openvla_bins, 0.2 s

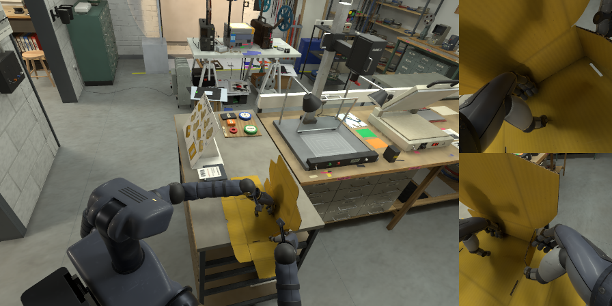R 202 350 1063, -39 17 90, 91 -6 40, 45, tips 15 17 125, 22 77 125, 4 77 125, -12 78 122, -27 80 110. L 164 290 1221, -7 77 63, -95 14 -27, 50, tips 16 -14 124, 20 -79 125, 4 -80 125, -12 -77 122, -27 -79 110. Base. Camera 1860, 8 -77 -63

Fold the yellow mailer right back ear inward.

126 129 128 128 128 128 120 128 128 128 128 128 128 128 128 128 128 128 128 128 128 128 128 128 128 128 128 128 98 128 114 127 128 136 128 128 132 128 128 128 128 128 128 128 128 128 128
